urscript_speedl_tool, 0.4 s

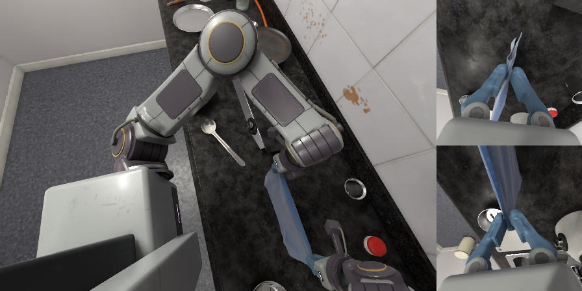R 245 507 -118, -6 100 -2, 97 6 25, 2. L 183 506 122, -6 100 -2, 97 6 24, 2. Base. Camera 740, 0 93 36, 100 0 0

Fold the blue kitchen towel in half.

speedl(in_tool([-0.001, -0.209, 0.024, 0.22, 0.00, -0.01]), a=5) # right
rq_move(255) # right
speedl(in_tool([-0.001, -0.210, 0.021, 0.24, 0.00, -0.01]), a=5) # left
rq_move(247) # left
set_base([0.000, 0.000, 0.000])
